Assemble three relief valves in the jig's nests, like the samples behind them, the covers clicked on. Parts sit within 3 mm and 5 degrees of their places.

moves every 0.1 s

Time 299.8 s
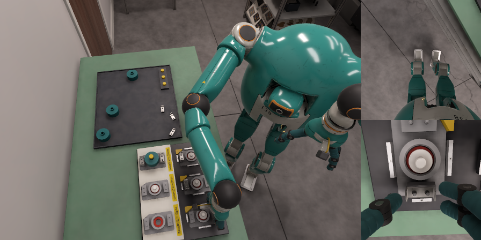C558 R531714289499600499482500598041t500471646i512528647m488529647e513660361 L588653319499600500413499549126t500575645i512426647m488426647e653622293

R489484524
R484486537
R480489545
R479493549
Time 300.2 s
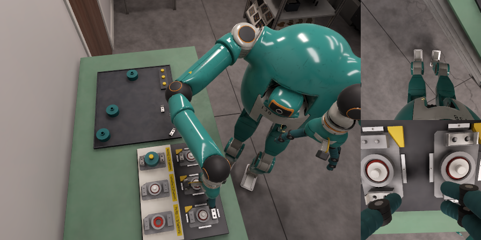C558 R523708305500600499482501598042t500470646i512529647m488529647e499659373 L588653319499600500413499549126t500575645i512426647m488426647e653622293

R479495549
R479496550
R479497550e474502545
R479498549
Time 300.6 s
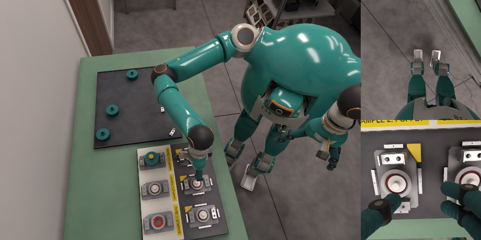C558 R514707328500600499482501598042t500470646i512529647m488529647e486660393 L588653319499600500413499549126t500575645i512426647m488426647e653622293

R478499549
R479498549501500500500
R480500550
R479501549
